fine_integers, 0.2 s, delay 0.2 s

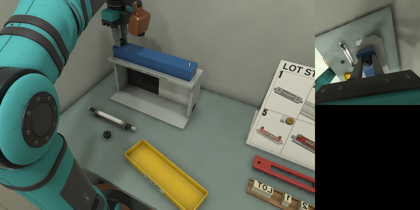R 527 107 247, 0 -1 -100, 97 -25 0, 26. Camera -112 -262 627, 68 24 -69, 34 -94 2
52680,10665,24654,24821,19146,-93,2625

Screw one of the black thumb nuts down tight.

52661,10610,24648,24830,19139,-109,4226
